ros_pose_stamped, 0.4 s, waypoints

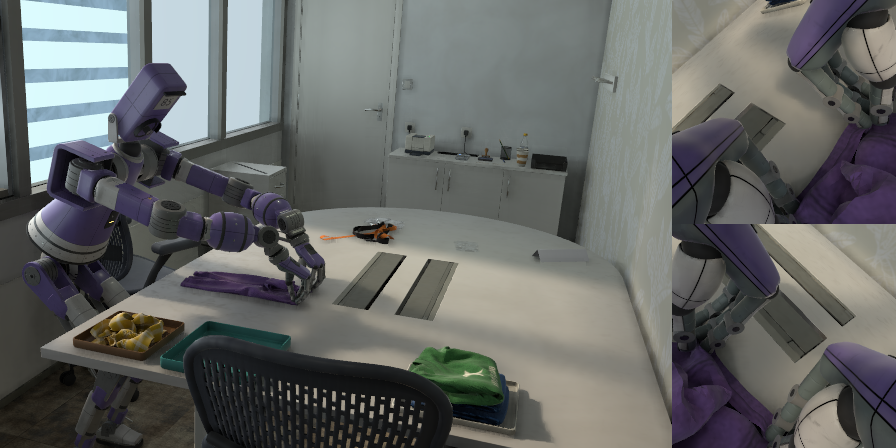R 710 -26 20, -1 0 -100, 94 35 -1, 0, tips 15 38 126, 21 49 125, 4 50 126, -13 49 122. L 710 89 18, -2 0 -100, -94 34 2, 0, tips 15 -36 125, 21 -51 126, 3 -50 126, -13 -51 122. Base. Camera 1359 -1879 782, -27 93 -26, 95 29 6
right_pose: {position: {x: 0.7095, y: -0.0256, z: 0.0198}, orientation: {x: -0.572, y: -0.820, z: 0.005, w: 0.005}}
right_gripper: {position: 0.0000}
right_thumb: {thumb_x: 0.0147, thumb_y: 0.0378, thumb_z: 0.1255}
right_index: {index_x: 0.0214, index_y: 0.0492, index_z: 0.1251}
right_middle: {middle_x: 0.0035, middle_y: 0.0501, middle_z: 0.1260}
right_ring: {ring_x: -0.0128, ring_y: 0.0494, ring_z: 0.1220}
left_pose: {position: {x: 0.7098, y: 0.0885, z: 0.0179}, orientation: {x: 0.575, y: -0.818, z: -0.006, w: 0.006}}
left_gripper: {position: 0.0002}
left_thumb: {thumb_x: 0.0154, thumb_y: -0.0356, thumb_z: 0.1252}
left_index: {index_x: 0.0211, index_y: -0.0513, index_z: 0.1259}
left_middle: {middle_x: 0.0034, middle_y: -0.0503, middle_z: 0.1260}
left_ring: {ring_x: -0.0127, ring_y: -0.0508, ring_z: 0.1217}
base: {forward: 0.0000, left: 0.0000, turn_left: 0.000}

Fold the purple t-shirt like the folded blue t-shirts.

right_pose: {position: {x: 0.7090, y: -0.0264, z: 0.0201}, orientation: {x: -0.570, y: -0.822, z: 0.004, w: 0.003}}
right_thumb: {thumb_x: 0.0167, thumb_y: 0.0582, thumb_z: 0.1184}
right_index: {index_x: 0.0199, index_y: 0.0404, index_z: 0.1217}
right_middle: {middle_x: 0.0045, middle_y: 0.0426, middle_z: 0.1232}
right_ring: {ring_x: -0.0127, ring_y: 0.0464, ring_z: 0.1219}
left_pose: {position: {x: 0.7093, y: 0.0888, z: 0.0198}, orientation: {x: 0.575, y: -0.818, z: -0.006, w: 0.006}}
left_gripper: {position: 0.0000}
left_thumb: {thumb_x: 0.0185, thumb_y: -0.0691, thumb_z: 0.1112}
left_index: {index_x: 0.0191, index_y: -0.0340, index_z: 0.1178}
left_middle: {middle_x: 0.0046, middle_y: -0.0412, middle_z: 0.1209}
left_ring: {ring_x: -0.0126, ring_y: -0.0472, ring_z: 0.1216}
